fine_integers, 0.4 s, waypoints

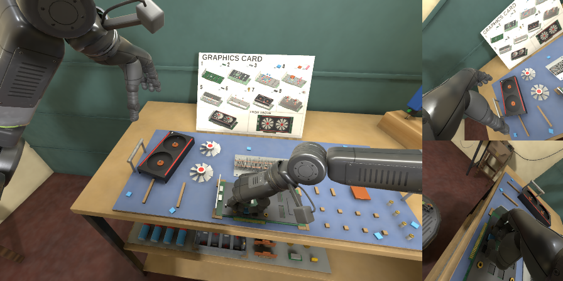R 414 -32 21, 0 0 -100, 0 100 0, 3, tips 18 34 106, 19 58 108, 6 45 62, -10 43 56, -22 42 51. L 488 209 303, 0 0 -100, -100 0 0, 96, tips 15 12 123, 21 -106 124, 4 -106 125, -13 -107 122, -28 -104 102. Base. Camera 146 13 517, 73 12 -68, 14 -99 -2
41364,-3239,2131,27,31412,-40,294,1763,3362,10627,1851,5832,10799,648,4481,6232,-1029,4302,5567,-2189,4169,5058,48836,20892,30254,22203,-22201,-14,9600,1503,1197,12309,2111,-10565,12424,398,-10618,12530,-1256,-10691,12154,-2816,-10436,10223,0,0,0

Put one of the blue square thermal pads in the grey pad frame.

41376,-3216,1580,0,31411,-48,0,1849,3840,10373,1956,5222,10485,650,4486,6228,-1052,4332,5555,-2146,4168,5049,48848,20869,30250,22209,-22207,-20,9600,1502,1197,12309,2111,-10565,12424,398,-10618,12530,-1256,-10691,12154,-2816,-10435,10223,2,1,1
